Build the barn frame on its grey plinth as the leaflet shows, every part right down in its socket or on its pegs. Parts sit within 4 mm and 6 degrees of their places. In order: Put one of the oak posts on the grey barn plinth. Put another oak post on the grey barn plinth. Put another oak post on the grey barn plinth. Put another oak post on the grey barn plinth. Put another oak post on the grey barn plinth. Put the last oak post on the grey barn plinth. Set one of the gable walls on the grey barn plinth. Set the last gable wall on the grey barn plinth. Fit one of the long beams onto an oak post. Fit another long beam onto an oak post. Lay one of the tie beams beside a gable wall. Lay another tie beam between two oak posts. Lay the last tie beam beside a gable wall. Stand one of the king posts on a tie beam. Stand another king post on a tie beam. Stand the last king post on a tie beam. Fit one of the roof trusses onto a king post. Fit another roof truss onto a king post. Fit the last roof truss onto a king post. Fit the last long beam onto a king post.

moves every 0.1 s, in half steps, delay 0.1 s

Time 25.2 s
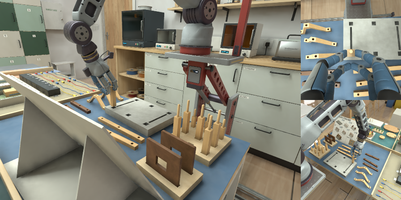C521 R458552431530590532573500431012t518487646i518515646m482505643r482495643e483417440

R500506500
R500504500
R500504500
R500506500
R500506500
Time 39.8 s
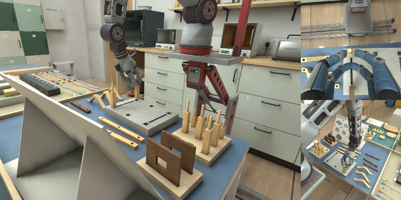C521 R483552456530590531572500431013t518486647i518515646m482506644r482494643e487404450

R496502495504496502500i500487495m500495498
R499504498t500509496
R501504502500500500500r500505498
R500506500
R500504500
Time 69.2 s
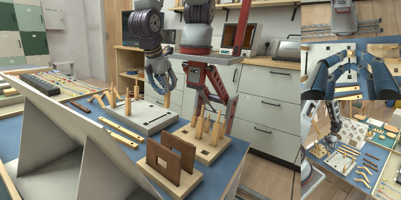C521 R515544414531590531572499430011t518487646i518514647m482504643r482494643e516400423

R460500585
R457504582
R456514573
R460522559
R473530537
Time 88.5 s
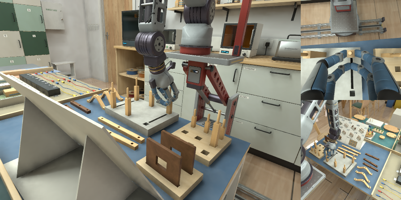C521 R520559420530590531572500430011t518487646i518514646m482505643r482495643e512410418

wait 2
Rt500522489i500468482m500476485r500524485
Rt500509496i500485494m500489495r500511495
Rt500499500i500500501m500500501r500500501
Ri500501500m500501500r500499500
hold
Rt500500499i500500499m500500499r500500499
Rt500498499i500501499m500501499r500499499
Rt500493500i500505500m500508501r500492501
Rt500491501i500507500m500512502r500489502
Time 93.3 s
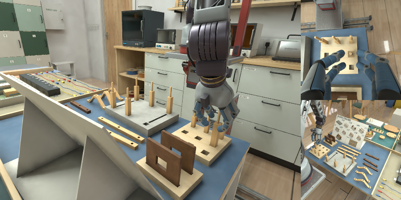C521 R552554368530590531571500430028t518478647i518522646m482521646r482479646e543419400

R499512498
R499512498
R500512500
R500512500
R500512500
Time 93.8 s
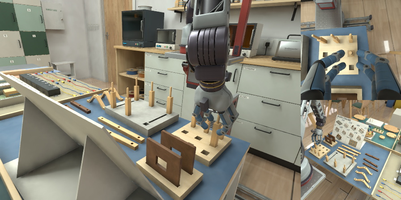C521 R551557368530590531571500430028t518478647i518522646m482521646r482479646e542421399

R500512500
R500512500
R500510500
hold
R500502500
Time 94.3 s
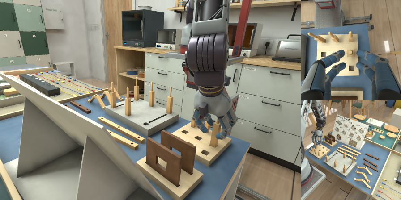C521 R551560368530590531571500430028t518478647i518522646m482521646r482479646e542424398

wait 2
Rt500504500i500497500m500497500r500503500
Rt500505500i500496500m500496500r500504500
Rt500505500i500496500r500504500
Rt500505500i500496500m500496500r500504500
Rt500505500i500496500m500496500r500504500
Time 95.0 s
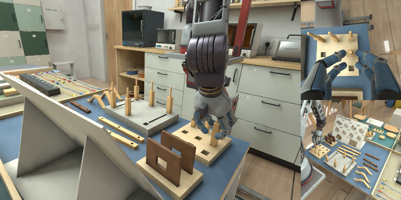C521 R551560368530590531571500430021t518482647i518519646m482518646r482482646e542424397

Rt500505500i500496500m500496500r500504500
Rt500501500i500501500m500496500r500504500
Rm500496500r500504500
Rm500496500r500504500
Rt500506498i500492498m500495498r500506498
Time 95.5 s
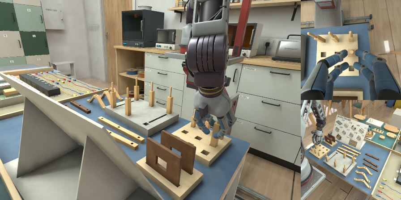C521 R551560368530590531571500430017t518486647i518518647m482513646r482487646e542424397

Rt500516493i500478491m500482491r500519491
Rt500525487i500465482m500470482r500530482
Rt500526485i500464479m500471481r500528481
Rt500525486i500464480m500474483r500526483
Rt500524487i500465481m500475485r500525484
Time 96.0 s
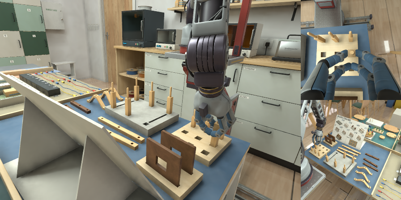C521 R551560368530590531571500430011t518489646i518516646m482505643r482495643e542424397

Rt500523488i500466482
Rm500476485r500524485
R500498500
R499496498m500476486
R500492500
R500488500i500467482
R502484499
R502482499
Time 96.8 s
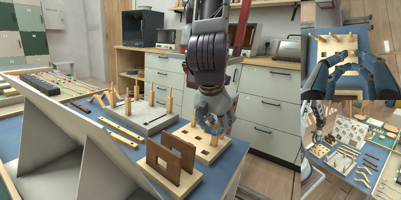C521 R551559368530590531571500430011t518489646i518516646m482505643r482495643e542423398

R501474502
R501460502
R492450503
R476446509
R453458521
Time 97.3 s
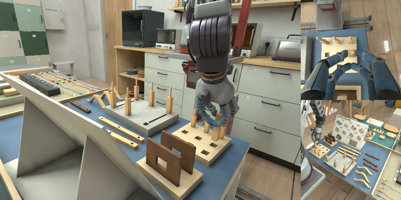C521 R551550368530590531571500430011t518489646i518516646m482505643r482495643e543416401

R434478532502498499500
R418494539
R413500541
R413500541
R413500541
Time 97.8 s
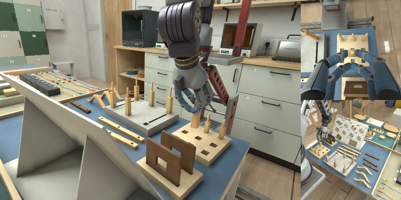C521 R534545376531590532572500430011t518489646i518516646m482505643r482495643e532411407

R414498542500498500500
R412498544
R412500544
R413502545
R421508542
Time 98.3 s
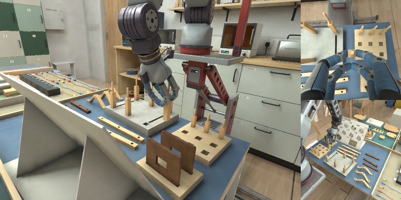C521 R511544387531590532572499431011t518489646i518516646m482505643r482495643e518410414

R428518538
R448528528t500522489r500523486
R473534514
R494528502
R500516500
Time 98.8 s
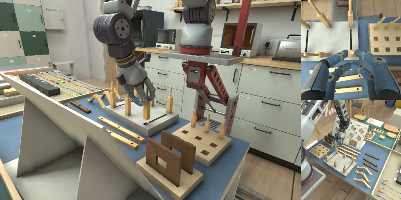C521 R496550395531590532572499431011t518489646i518516646m482505643r482495643e507415418

hold
Ri500467483m500477487
hold
R500498500498500501500
R500498500497502502500t500521489i500468483m500478487r500522487
R500500500
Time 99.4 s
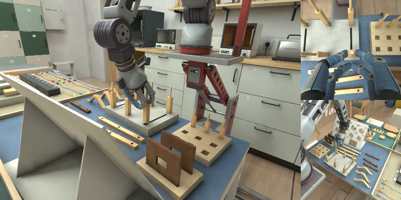C521 R496552395530590532572500431011t518489646i518516646m482505643r482495643e507416417

R502504499
R502506499
R499506498
R499504498
R500504500
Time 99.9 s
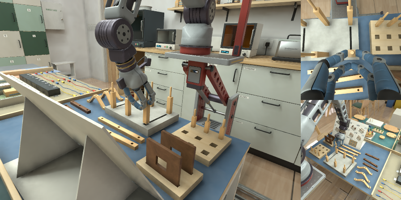C521 R496552395530590530572500430012t518489646i518516646m482505643r482495643e507416417

R502504499
R500504500
R500504500
R501506502
R502506499
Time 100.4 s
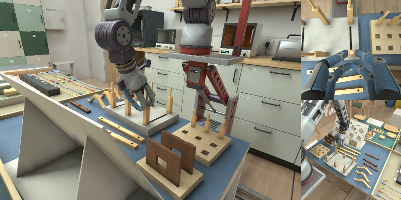C521 R496553394530590530572500430012t518489646i518516646m482505643r482495643e507417417

R502504499
R500504500
R500506500
R500508500
R500498500
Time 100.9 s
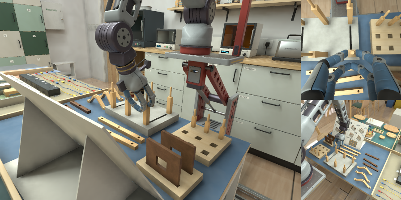C521 R496554394530590531572500430012t518489646i518516646m482505643r482495643e506418416

R500494500
hold
hold
hold
hold
R498500501499500498500
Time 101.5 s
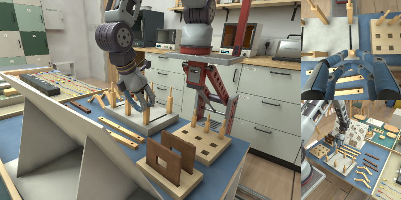C521 R496554394530590531572500430012t518489646i518516646m482505643r482495643e506417416

R500500503496500498500
R498502504496500498500
R498504501
R500504500
R500504500
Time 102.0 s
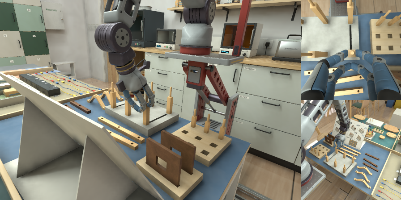C521 R496555395531591529572498430012t518489646i518516646m482505643r482495643e506417417

R500504500
R500506500
hold
R500504500
R500506500
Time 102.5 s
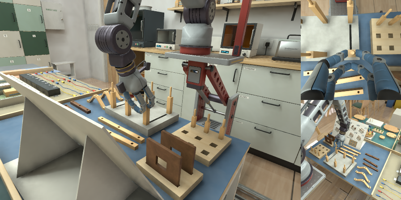C521 R496556395531591529572498430012t518489646i518516646m482505643r482495643e505418416

R499506498
R500504500
R500504500
R500506500
R500506500
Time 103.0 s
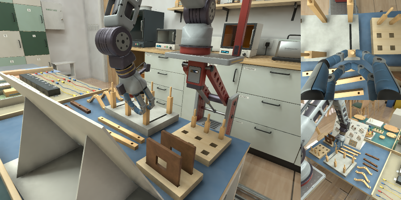C521 R496557395531591529572498431012t518489646i518516646m482505643r482495643e505419416

R500504500
R500504500
R500504500
R500504500
R500504500
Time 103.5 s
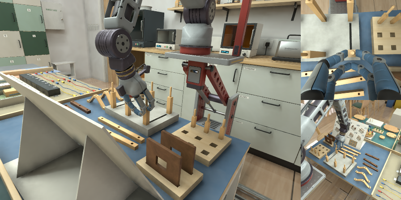C521 R496558395531591529572498430012t518489646i518516646m482505643r482495643e505420416

R500504500
R500504500
R500506500
R500508500
R500500500
hold
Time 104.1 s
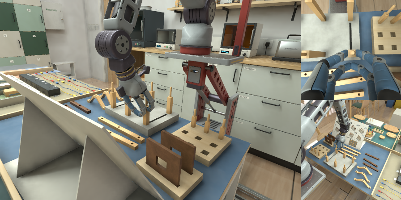C521 R496559395531591529572498431011t519489646i518516646m482505643r482495643e505421415

hold
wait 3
Rt500515493i500474487m500481489r500519489
Rt500501501i500487497m500498501r500502501
Rt500473507i500517506m500527509r500475508
Rt500451504i500545504m500556507r500440506
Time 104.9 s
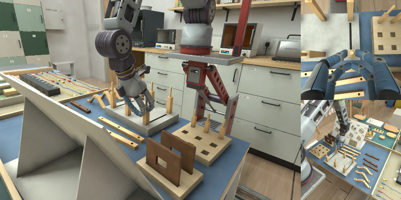C521 R496559395531591529572498431013t519486647i518516646m482506645r482494645e505420416

Rt500448499i500556500m500556503r500441503
Rt500466496i500542496m500538498r500454496
Rt500481495i500524495m500525494r500476494
Rt500491497i500510497
hold
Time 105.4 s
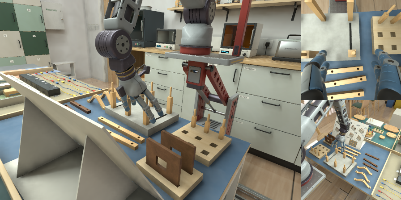C521 R496559395531591529572498430125t519430648i518571648m482567649r482430648e505421416

R500494500t500507499i500499499m500501498r500501499
R500474500t500515500i500494500m500495499r500506500
R500448503t500515500i500491500m500491500r500509500
R500426500t500509500i500490500m500490500r500510500
R502420496500502500500t500504500i500489500m500490500r500510500
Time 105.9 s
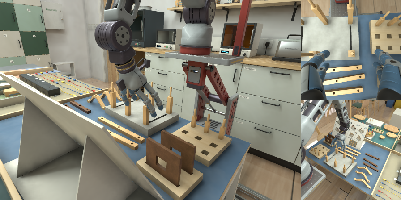C521 R496552395531591529572498431109t519441647i518566647m482566647r482434647e506416417

R506434488500510503500t500503500i500489500m500489500r500510500
R511456481499520506500t500503500i500489500m500489500r500510500
R515478473499528508500t500504500i500489500m500489500r500510500
R516492469500532510500t500505500i500489500m500489500r500510500
R518498468500534510500t500506500i500489500m500489500r500510500
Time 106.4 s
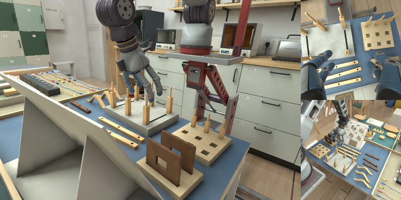C521 R498539390530593523560500420087t519447647i518550647m482550647r482449647e511406422

R518498468499534508500t500507500i500489500m500489500r500511500
R518496468497534510500t500508500i500489500m500489500r500511500
R518496468499534511500t500508500i500488500m500488500r500511500
R520496467499534511500t500508500i500488500m500488500r500511500
R518498468499534511500t500508500i500488500m500488500r500512500
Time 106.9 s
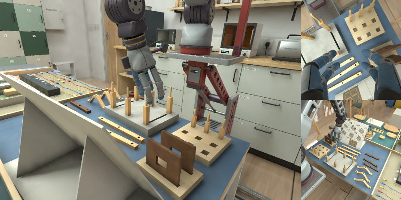C521 R503539382527595514533504406060t519458647i518534647m482534647r482464647e515403421

R518496468500534510500t500509500i500489500m500489500r500512500
R518496468500534510500t500510500i500494500m500494500r500506500
R518498468497534510500t500511500i500496500m500496500r500506500
R519498470497534510500t500512500
R519498470499534511500t500505498i500491497m500491497r500510497
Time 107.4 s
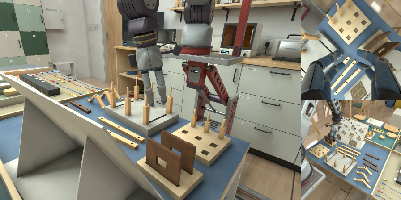C521 R507538373521598506503505400034t519472647i518522647m482522647r482476647e521401420

R521496468499532511500t500501500i500499500m500499500r500502500
R521496468499532511500t500502500
R520496467500534510500t500508499i500493498m500493498r500507498
R518496465499534511500t500502500i500502500m500502500r500498500
R518498468499534511500t500501500r500498500
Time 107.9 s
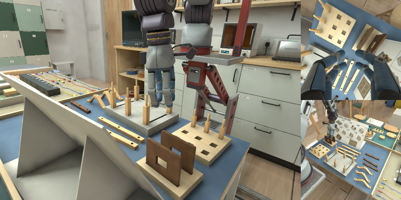C521 R512537365512599500472504404020t519481646i518517646m482517646r482483646e527400418

R518502468497534510500t500498501
R520510464499534508500
R522522463502534509500
R523536461503534508500
R520546461504534505500
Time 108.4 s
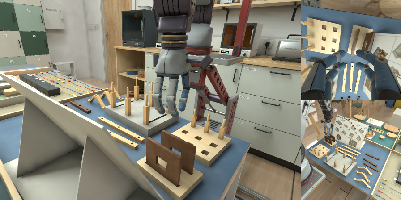C521 R517540356503600498445500417025t519479647i518521646m482521646r482479646e533402413

R517548464504532505500
R512540473502524503500
R509526483500516503500
R504512492
hold
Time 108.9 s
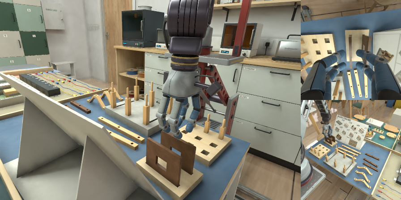C521 R520550349500600500428500431025t519479647i518521646m482521646r482479646e536412405

R500500500500500500500
hold
R500502500
R501506502
R500510503
R498512501
R498512501
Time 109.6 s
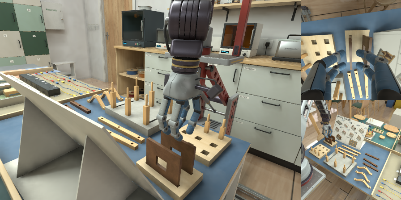C521 R521551349500600500428500431025t519479647i518521646m482521646r482479646e536413404

R500512500
R500512500
R500512500
R500512503
R500512503
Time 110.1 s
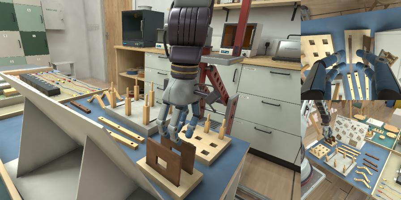C521 R520554349500600500428500431025t519479647i518521646m482521646r482479646e536416403

R500512503
R500512500
R500512500
R500512500
R500512500
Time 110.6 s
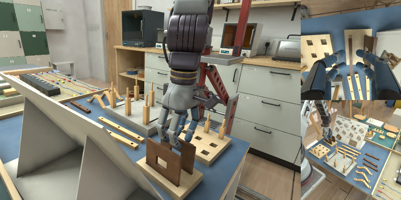C521 R520557349500600500428500431025t519479647i518521646m482521646r482479646e535418402

R500510500
R500508500
hold
hold
hold
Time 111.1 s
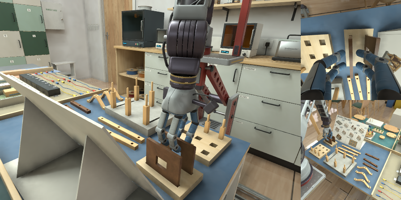C521 R520559349500600500428500431025t519479647i518521646m482521646r482479646e535419401

Rt500504500i500498500m500498500r500503500
Rt500506500i500496500m500496500r500505500
hold
Rt500506500i500496500m500496500r500505500
Rt500505500i500496500m500496500r500505500
Rt500505500i500496500m500496500r500505500
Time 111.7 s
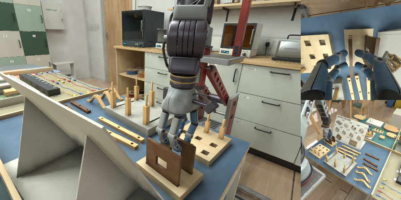C521 R520559349500600500428500431015t519486647i518517646m482517646r482484647e535419401

Rt500506500i500496500m500496500r500505500
Rt500505500i500496500m500496500r500505500
Rt500506500i500496500m500496500r500505500
Rt500500499i500501500m500501500r500505500
Ri500501500m500501500r500505500
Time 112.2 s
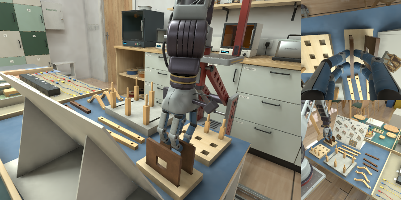C521 R520559349500600500428500431005t519492648i518513647m482513647r482491647e535419401

Rt500511495i500486494m500486494r500512494
Rt500521489i500472485m500471485r500525484
Rt500528484i500462476m500461476r500535474
Rt500526484m500463477r500534476
hold
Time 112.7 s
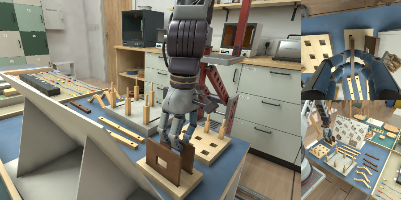C521 R520559349500600500428500431002t519495646i518513646m482512646r482494646e535419401

hold
R500496500r500533477
R498494501
R498490501
R498486501
R500482500
R500478500
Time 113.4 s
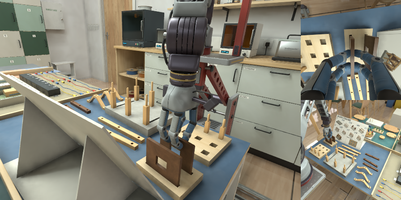C521 R520557349500600500428500431001t519495646i518512646m482512646r482494646e535418402

R500464500
R502446499
R500428500
R500414503
R494414512500494500500
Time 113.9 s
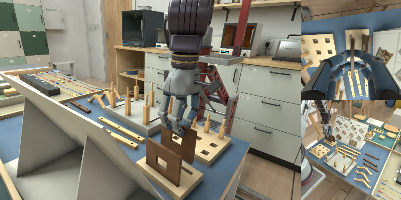C521 R520546349500600500428500431001t519495646i518512646m482512646r482494646e537410407

R489422524500488500500
R482438542502478499500
R477450559502470499500
R474462567500464500500
R472464571500464500500
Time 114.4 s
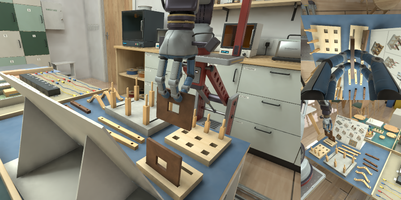C521 R517528357500600500438500421001t519495646i518512646m482512646r482494646e537395418

R472464571501464502500
R470466572501464502500r500532478
R468472573503464500500
R464480577502464499500
R461488577502464499500
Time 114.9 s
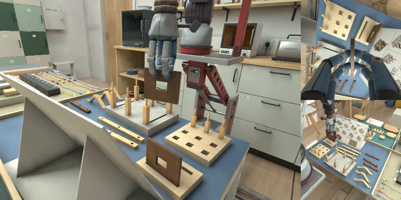C521 R509519376500600500467500406001t519495646i518512646m482512646r482494646e534384432

R459496578500464500500
R458500579501464502500
R457498582501464502500
R459496581500464500500
R461496579500464500500
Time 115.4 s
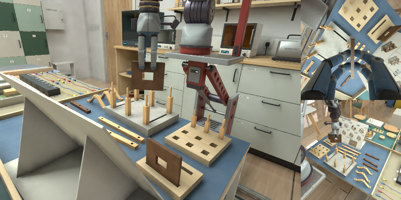C521 R499518396500600500499500400001t519495646i518512646m482512646r482494646e529379444

R461496579501464502500
R462496581503464500500
R462496581503464500500
R461496579500464500500
R461498579500464500500
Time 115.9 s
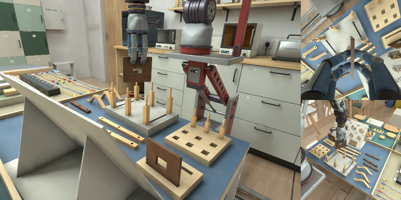C521 R488517417500600500531500405001t519495646i518512646m482512646r482494646e525375455

R459498581501464502500
R459500581501464502500
R459502578501464502500
R464508571503464500500
R470516562503466500500
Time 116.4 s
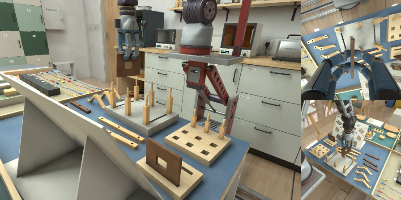C521 R478517438500600499560499420001t519495646i518512646m482512646r482494646e519373465

R478542543500478500500t500526483i500463476r500532479
R489566524
R495586507
R497590500
R499594498
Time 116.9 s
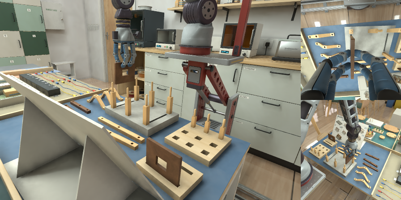C521 R473529448500600500572499430001t519495646i518513646m482512646r482494646e507380465

R501590502
R500572500
R500546500
R502522499
hold
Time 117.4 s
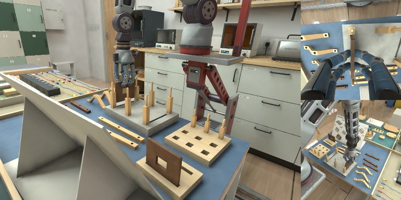C521 R473549447500600500572500430001t519495646i518513646m482512646r482494646e492394457

hold
hold
R498502501500498500500i500462476r500531480
R500506503499496498500
R498508501498496497500
